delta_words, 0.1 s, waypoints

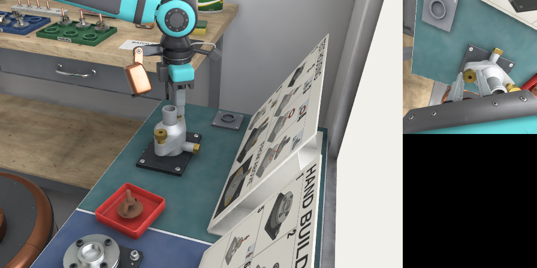R -45 472 785, 0 100 0, 30 0 -95, 27. Camera 569, 1 57 82, 100 -3 0

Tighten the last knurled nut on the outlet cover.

R right 0 tipaway 0 close 27
